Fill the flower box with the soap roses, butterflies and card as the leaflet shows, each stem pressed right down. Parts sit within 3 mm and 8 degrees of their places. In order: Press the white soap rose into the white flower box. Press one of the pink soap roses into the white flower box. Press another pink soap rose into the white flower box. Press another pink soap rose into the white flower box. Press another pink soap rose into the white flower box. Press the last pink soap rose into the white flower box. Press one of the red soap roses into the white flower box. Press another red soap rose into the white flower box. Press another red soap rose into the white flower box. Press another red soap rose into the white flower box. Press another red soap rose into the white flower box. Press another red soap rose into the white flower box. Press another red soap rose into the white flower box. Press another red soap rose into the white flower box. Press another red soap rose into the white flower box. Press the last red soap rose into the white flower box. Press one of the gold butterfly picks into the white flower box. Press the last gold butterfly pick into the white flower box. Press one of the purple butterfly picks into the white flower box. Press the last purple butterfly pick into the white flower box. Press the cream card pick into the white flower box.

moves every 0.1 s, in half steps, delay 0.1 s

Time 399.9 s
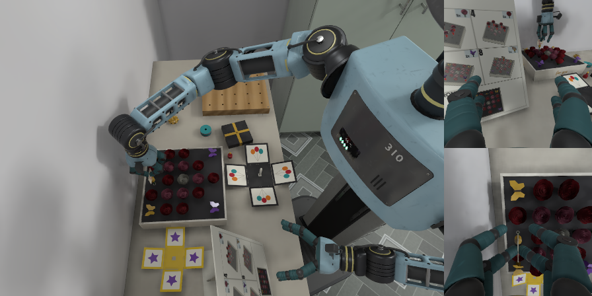C558 R439693350500600507600499505033t518476631i519525631m481507626r481493626e495636398 L536693289405526519520500598112t519566631i519434631m481434631r481566631e655648260

R503508500
R501506498
R501506498
R501506498
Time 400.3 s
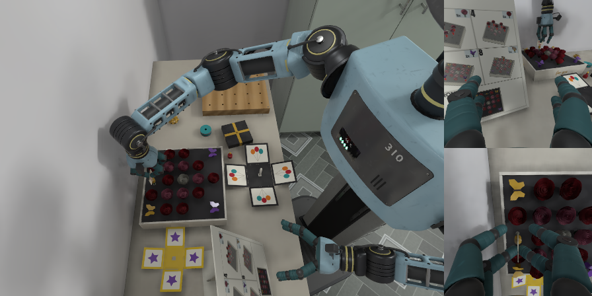C558 R439695350500600507600499505033t518476631i519525631m481507626r481493626e495636398 L536693289405526519520500598112t519566631i519434631m481434631r481566631e655648260

R501506498
R501506498
R500508500
R500508500
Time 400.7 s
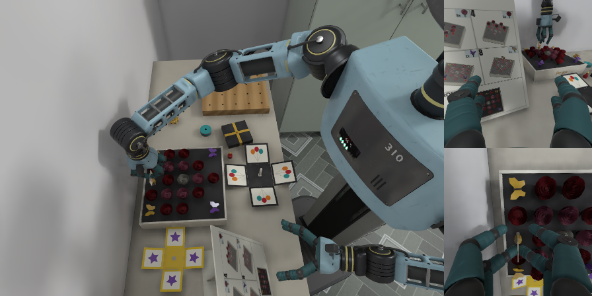C558 R439696350501600507600499505033t518476631i519525631m481507626r481493626e495637397 L536693289405526519520500598112t519566631i519434631m481434631r481566631e655648260

R500508500
R502506501
R502504501
hold
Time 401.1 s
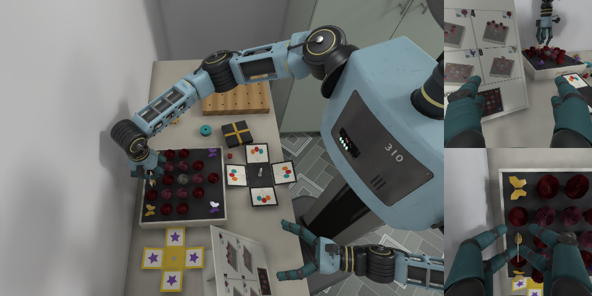C558 R438698350500600507600499505033t518476631i519525631m481507626r481493626e495637397 L536693289405526519520500598112t519566631i519434631m481434631r481566631e655648260

hold
hold
Rt500504501i500495500m500511506r500489506
R503500502
Rt500505500i500495500
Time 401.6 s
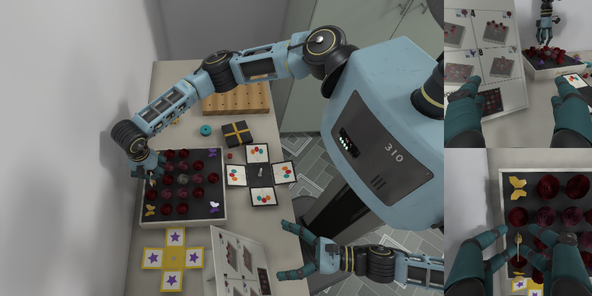C558 R438698350500600507600499505029t518477631i519523631m481511628r481490628e495637397 L536693289405526519520500598112t519566631i519434631m481434631r481566631e655648260

Rt500506500i500495500
R503498500t500506500i500495500m500502500
R503498500t500505500i500495500r500499500
Rt500506500i500495500
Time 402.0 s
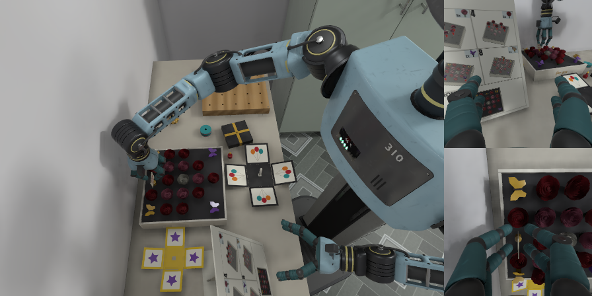C558 R439698350500600507600499505016t518484631i519517631m481517631r481483631e495637397 L536693289405526519520500598112t519566631i519434631m481434631r481566631e655648260

Rt500506500i500495500
Rt500506500i500495500
Rt500506500i500495500
Rt501505500i500495500
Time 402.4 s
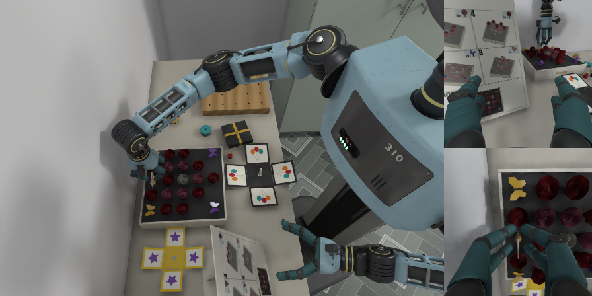C558 R439698350500600507600499505004t518491631i519511631m481518631r481482631e495637397 L536693289405526519520500598112t519566631i519434631m481434631r481566631e655648260

Ri500495500
Ri500495500
Rt500504498i500495498m500495499r500506498
Rt500512494i500485492m500484494r500517494
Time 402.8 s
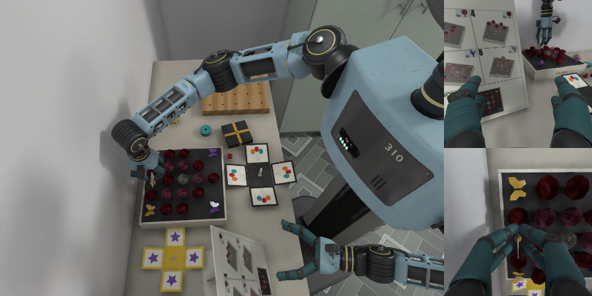C558 R439698350500600507600499505000t519494632i519508632m481518631r481483631e495637397 L536693289405526519520500598112t519566631i519434631m481434631r481566631e655648260

Rt500519489i500474483m500473487r500528486
Rt500523486i500468478m500471483r500529483
Rm500477486r500523486
Ri500469478r500522486
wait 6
R502502501
R502504501
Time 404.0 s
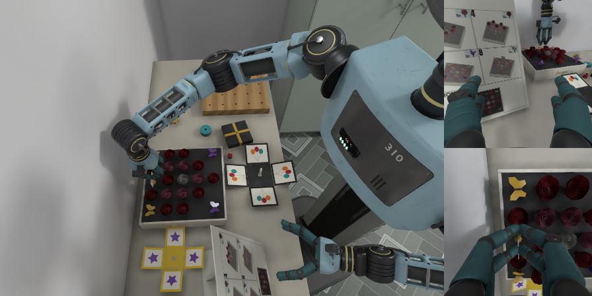C558 R439698350500600507600499505000t519497630i519506631m481506627r481495627e495637397 L536693289405526519520500598112t519566631i519434631m481434631r481566631e655648260

R500506500
R501508498
R500510500
R502512501
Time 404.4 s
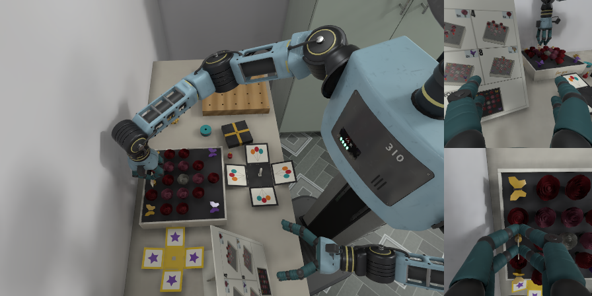C558 R439698350500600507600499505000t519497630i519506631m481506627r481495627e495637397 L536693289405526519520500598112t519566631i519434631m481434631r481566631e655648260

R503514500
R503516500
hold
R500500500500500500500
hold
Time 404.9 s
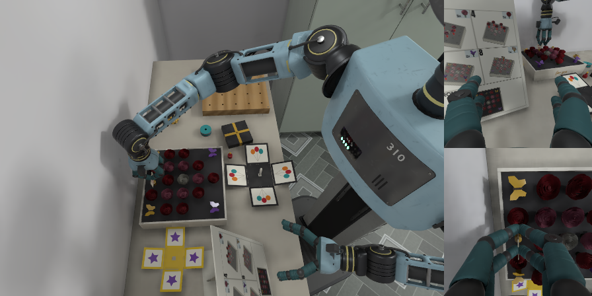C558 R439699350500600506600500505000t519497630i519506631m481506627r481495627e496637397 L536693289405526519520500598112t519566631i519434631m481434631r481566631e655648260

hold
hold
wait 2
R501500498503500500500t500520488i500471480m500480488r500520488
Rt500508494i500484489m500490495r500509495
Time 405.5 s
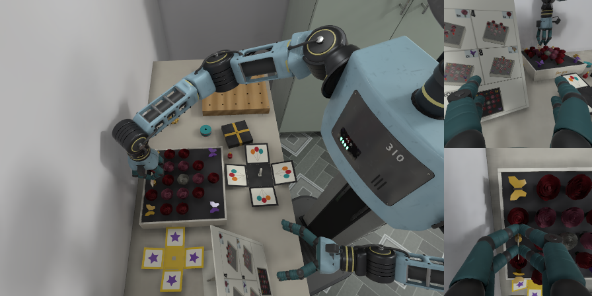C558 R439698350500600506600500505000t519497630i519506631m481506627r481495627e496637397 L536693289405526519520500598112t519566631i519434631m481434631r481566631e655648260

R501498498t500490499i500505498m500507502r500492502
Rt500482501i500515501m500515504r500484504
Rm500517504r500482504
Ri500512502m500512503r500488503
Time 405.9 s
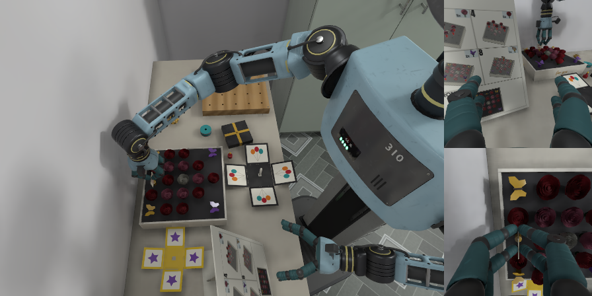C558 R439698350500600507600499505006t519488630i519510629m481512629r481489629e495637397 L536693289405526519520500598112t519566631i519434631m481434631r481566631e655648260

Rt500496500m500505501r500495501
Rm500501500
hold
R503500502
